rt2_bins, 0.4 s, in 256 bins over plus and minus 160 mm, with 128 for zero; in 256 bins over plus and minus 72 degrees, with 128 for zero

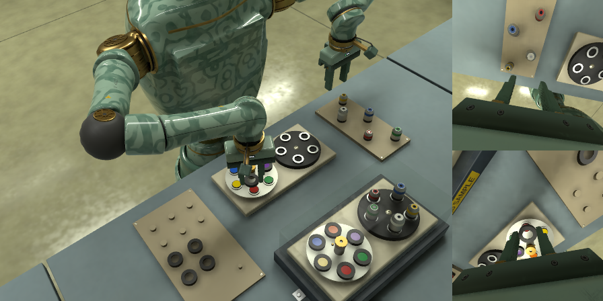R 414 -123 949, 0 0 -100, -50 -87 0, 35. L 316 261 985, -1 0 -100, 0 -100 0, 47. Camera 936 -494 1764, -58 34 -74, 58 81 -8

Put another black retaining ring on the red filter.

0 126 133 106 128 128 128 188 128 128 128 128 128 128 145
